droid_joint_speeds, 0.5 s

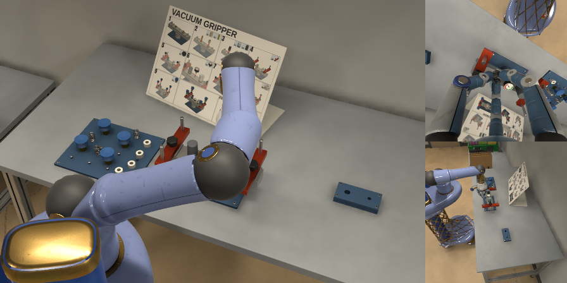R joints -60 -60 -86 111 -60 83 -67, 263 -353 207, 0 0 -100, 53 85 1, 12, tips 0 -14 146, 13 7 146, -12 7 147. Torso joints 571. Base. Camera -682 -165 1145, 72 -10 -68, -13 -99 1

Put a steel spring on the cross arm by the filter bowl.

[0.03, -0.06, -0.09, -0.08, -0.07, -0.01, -0.14, 1.00, 0.000, 0.000, 0.000, 0.000, 0.000, 0.000, 0.000, 0.000, 0.000, 0.000, 0.000, 0.000, 0.000]
